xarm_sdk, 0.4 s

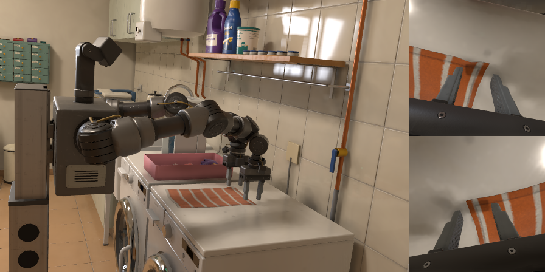R 678 -108 877, -2 0 -100, -100 4 2, 46. L 687 65 878, -3 -9 -100, 100 -4 -3, 45. Base. Camera -90 -1402 1375, 38 91 -18, 92 -37 8
right.set_servo_cartesian([677.8, -108.0, 877.1, 178.7, 0.1, -92.2])
right.set_gripper_position(353)
left.set_servo_cartesian([686.9, 65.2, 877.6, -178.3, 5.3, 88.1])
left.set_gripper_position(346)
base.move(0.0, 0.0, 0.0)

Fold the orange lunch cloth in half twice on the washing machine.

right.set_servo_cartesian([677.7, -108.0, 870.8, 178.7, 0.1, -92.2])
left.set_servo_cartesian([686.6, 65.3, 871.8, -178.3, 5.3, 88.1])
